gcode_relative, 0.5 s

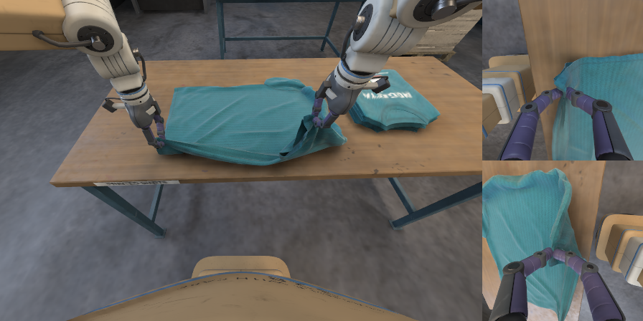R 451 -194 165, 27 1 -96, -96 -2 -27, 0, tips 0 -22 145, 0 -8 141. L 455 231 90, 2 0 -100, 100 2 2, 0, tips 0 10 145, 0 -6 147. Base. Head 0 54. Camera 103 0 480, 59 0 -81, 0 -100 0

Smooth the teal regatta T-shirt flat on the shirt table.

T1 G91 G1 X69.3 Y6.5 Z10.6 A0.1 B-3.6 C0.1 S0.0
T2 G91 G1 X37.6 Y2.0 Z3.4 A0.3 B-3.1 C0.0 S0.0
